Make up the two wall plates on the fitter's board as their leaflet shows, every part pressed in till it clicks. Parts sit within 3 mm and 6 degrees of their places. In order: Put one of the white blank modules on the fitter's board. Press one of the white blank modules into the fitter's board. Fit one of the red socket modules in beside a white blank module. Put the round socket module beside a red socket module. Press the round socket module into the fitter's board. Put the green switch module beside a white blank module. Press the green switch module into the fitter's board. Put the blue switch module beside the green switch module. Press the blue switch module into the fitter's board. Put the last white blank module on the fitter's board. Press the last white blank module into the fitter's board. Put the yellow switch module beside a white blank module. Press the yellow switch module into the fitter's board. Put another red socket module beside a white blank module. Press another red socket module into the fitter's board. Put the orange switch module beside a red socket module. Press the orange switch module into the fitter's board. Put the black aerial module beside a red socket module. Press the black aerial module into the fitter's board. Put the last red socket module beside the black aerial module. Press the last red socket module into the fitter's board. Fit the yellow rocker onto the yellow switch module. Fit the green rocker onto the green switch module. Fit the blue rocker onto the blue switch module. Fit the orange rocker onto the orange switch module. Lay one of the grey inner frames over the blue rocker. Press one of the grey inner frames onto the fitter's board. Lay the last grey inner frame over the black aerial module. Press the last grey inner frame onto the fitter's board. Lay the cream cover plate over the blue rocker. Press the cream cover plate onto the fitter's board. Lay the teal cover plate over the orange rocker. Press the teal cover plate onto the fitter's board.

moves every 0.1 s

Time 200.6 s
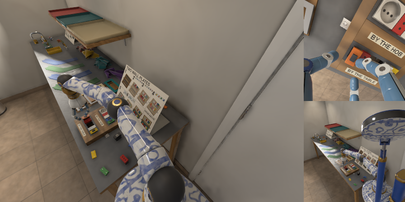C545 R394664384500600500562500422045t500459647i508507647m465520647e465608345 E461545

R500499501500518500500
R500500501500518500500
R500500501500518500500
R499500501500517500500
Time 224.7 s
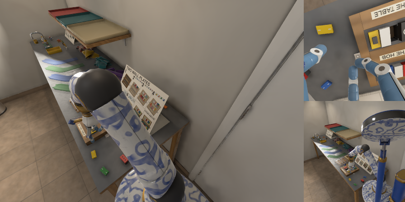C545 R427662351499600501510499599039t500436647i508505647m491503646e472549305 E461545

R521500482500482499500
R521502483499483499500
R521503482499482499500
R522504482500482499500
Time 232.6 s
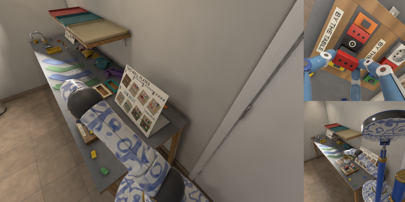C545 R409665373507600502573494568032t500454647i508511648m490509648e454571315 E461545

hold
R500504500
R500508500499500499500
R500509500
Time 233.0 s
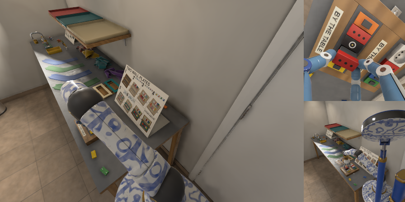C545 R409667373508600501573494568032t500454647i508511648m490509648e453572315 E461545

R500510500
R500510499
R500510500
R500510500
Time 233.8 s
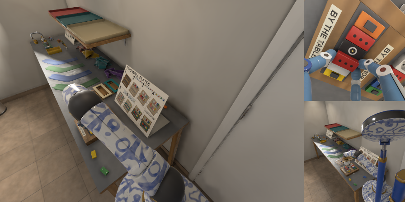C545 R409674373507600501573494568032t500455647i508511648m490510648e452575317 E461545

Rt500489500i501494499m502494498
Ri502494499m503491497
Rt500490500m504491497
Rt500490499i502495499m504491497
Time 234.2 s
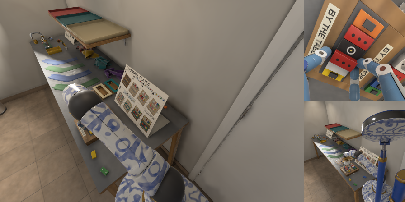C545 R409674373508600501573494568035t500444647i508507647m491505647e452575317 E461545

Rt500490499i502495499
R498501498i502495499
Rt500495500i502494499m502493497
hold
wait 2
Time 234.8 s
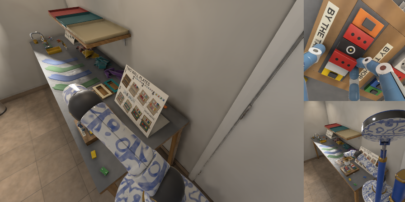C545 R410674373508600501573493568041t500433647i509505647m492504646e452575317 E461545

R500487500
R502476501500501501500
R497482497499502503500i498502500m499503501
R490495491499503505500m498507502
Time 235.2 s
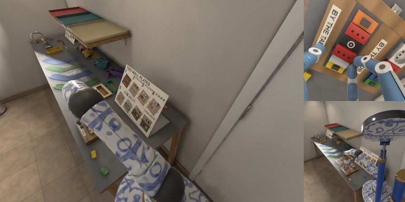C545 R409668373506600501574495567040t500433647i510502646m493500645e454571316 E461545

R488503490499504505500t500501500m498506502
R490504490500503504500m499501501
R495505494500502503500
R498506498t500501500
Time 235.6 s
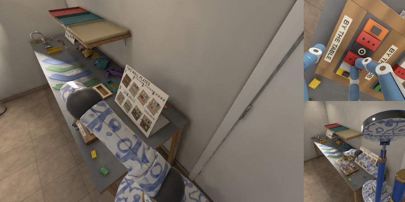C545 R405670369500600500577500563041t500434647i508505647m491505647e454570315 E461545

R500507500i500499500
R499508500
R499509500i501499500
R499511500i502499501
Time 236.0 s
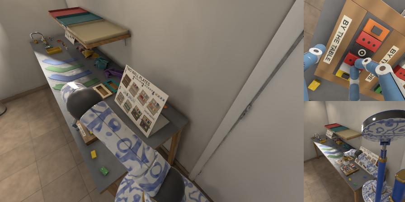C545 R405671369499600500577500563039t500435647i507505646m492505646e453571315 E461545

R499511499i503498502
R499510499
Ri504498502
Ri506498502
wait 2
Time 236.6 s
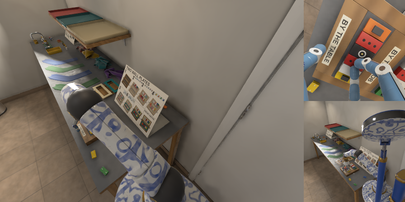C545 R405672369499600501578500563039t500435647i507505646m492505646e453571315 E461545

R499498498t500502500i503501501
R499489496499498500500i504501502
R502485493500492500500t500501500
R505487490500486500500i499500500
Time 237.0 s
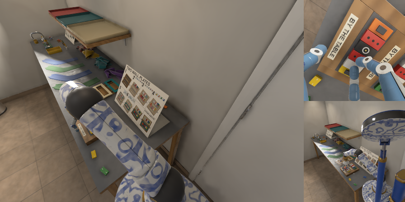C545 R406668367499600500572500569041t500436647i511505648m491505647e454568313 E461545

R505492487500484499500
R505494485500483499500i498500499
R505496485500483500500
R505498485499483500500
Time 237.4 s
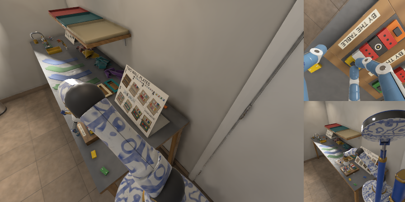C545 R408666360500600500552500586040t500436647i509505647m491505647e458563310 E461545

R505500485499483499500
R505501485500482500500
R505502485500482500500
R506502485500483500500
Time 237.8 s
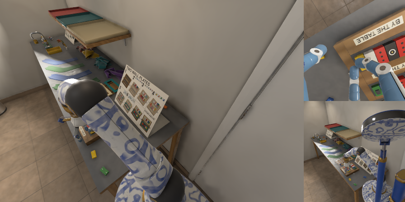C545 R410667354500600500527500596040t500436647i509505647m491505647e461559309 E461545

R505503485500483500500
R506504485499483499500
R506506484499483499500
R505506485500483500500
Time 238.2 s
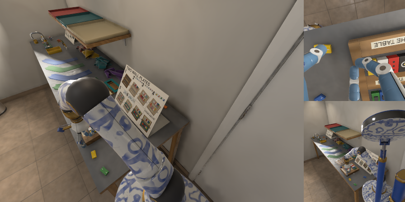C545 R413669347500600500500500600040t500436647i509505647m491505647e463556307 E461545

R505506485500483500500
R505507485500483500500
R505508485500483500500
R505508485500483500500
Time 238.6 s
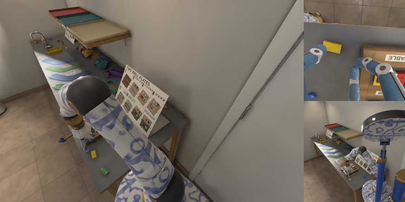C545 R415672340500600500474500597040t500436647i509505647m491505647e465555306 E461545

R505508485500484500500
R505508486499485500500
R504506490500488500500
R502504493500492500500
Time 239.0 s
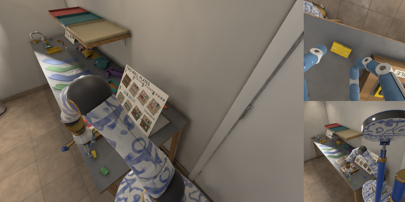C545 R417675335500600500455500589040t500436647i509505647m491505647e465554306 E461545

R501503496
R501501499500499500500
hold
hold
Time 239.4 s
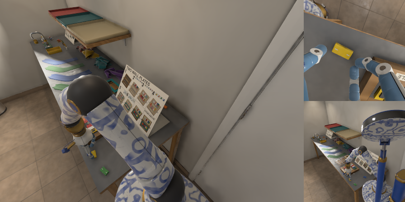C545 R417675334500600500453500588040t500436647i509505647m491505647e465554306 E461545

R501508500t500498500
R503516501
R503516500
R502512499
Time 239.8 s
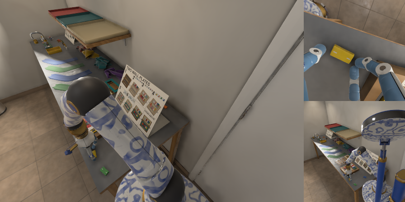C545 R418681334500600500453500588041t500435647i509505647m491505647e463556307 E461545

R501510498
R501508498
R501504498
hold
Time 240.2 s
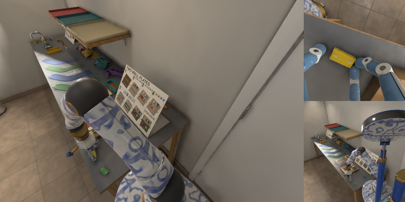C545 R418684333500600500453500588040t500435647i509505647m492505647e462557308 E461545

hold
Ri500499500
Rt500506500
Rt500506501i499499500
Rt500506500
Rt500506500
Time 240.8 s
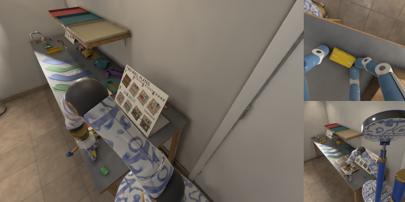C545 R418684333500600500453500588036t500440647i508504647m492505647e462557307 E461545

Rt500506500
Rt500506500i501501500
Rt500506500
Rt500506500i502502501
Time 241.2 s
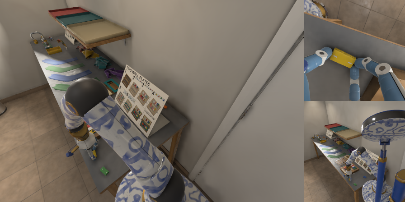C545 R418684333500600500453500588032t500447647i508505646m492505647e462557307 E461545

Rt500506500
Rt500506500
Ri502500501
Rm500499500
hold
R499500500
R499493500
R500485500
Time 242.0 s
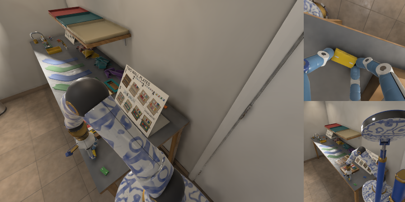C545 R418682333500600500453500588032t500450647i509507647m492507647e463557307 E461545

R501482500
R500485500i500499500
R499491500
R500497500
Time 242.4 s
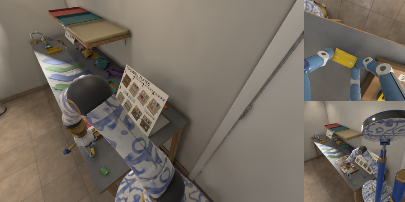C545 R418676333500600500453500588032t500450647i509507647m492507647e466553305 E461545

hold
Rm500499500
R500499501500501500500
R500497503500504500500
R500495507500508500500
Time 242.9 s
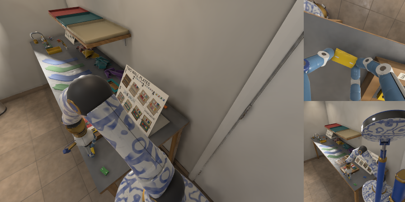C545 R418676334500600500454500589032t500450647i509507648m492507647e466553305 E461545

R500493510500513500500
R501492512501516500500
R501491514501518500500
R500491514501518500500
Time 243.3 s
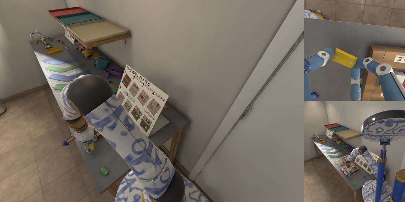C545 R418672339500600501477499597032t500450647i509507648m492507647e466553305 E461545

R500492514501518500500
R500492514501518500500
R501493514501518500500
R501493514501518500500
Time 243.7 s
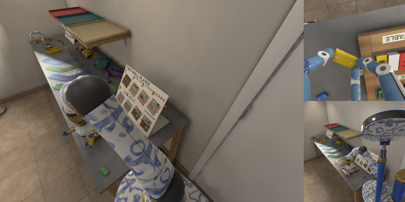C545 R418669345500600502505498600032t500450647i509507648m492507647e466553304 E461545

R500494514501518500500
R500495514501518501500
R500497514501518501500
R500497514501518501500
